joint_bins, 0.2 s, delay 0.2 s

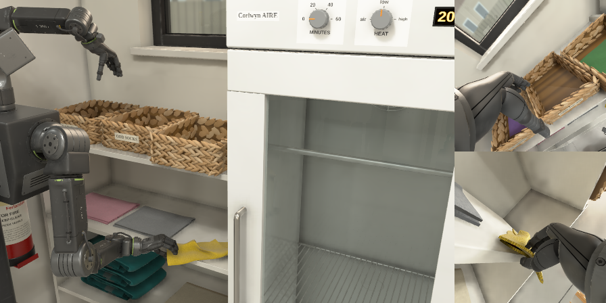R joints -18 11 -21 92 -84 -69 107, 390 -302 872, 46 -53 -71, 46 -54 71, 14, tips 13 25 105, 17 52 106, 3 52 106, -10 52 102, -23 54 92. L joints 161 5 -113 89 -54 75 -108, 406 -66 1474, 0 0 -100, -100 0 0, 81, tips 13 10 103, 18 -89 104, 3 -90 105, -11 -90 102, -24 -88 86. Torso joints 886. Camera -674 -1108 1685, 83 46 -32, 48 -88 -1

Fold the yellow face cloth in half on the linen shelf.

128 128 129 129 129 128 127 0 128 136 124 128 123 126 128 125 127 128 127 128 128 127 128 128 128 128 128 128 128 128 255 128 128 128 128 128 128 128 128 128 128 128 128 128 128 128 128
